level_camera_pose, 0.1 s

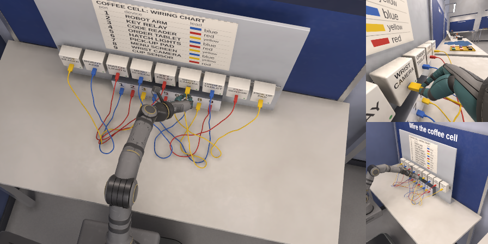R 13 1566 720, 17 64 75, 98 0 -22, 0, tips 13 32 104, 15 46 106, 6 36 58. Base. Camera 1755, 0 93 37, 100 0 0
R503892430517564575598500478000t500500500i500500500m500500500 B500500500

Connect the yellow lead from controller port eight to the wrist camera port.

R503892432516564575598500479000t502514495i501484494m500500499
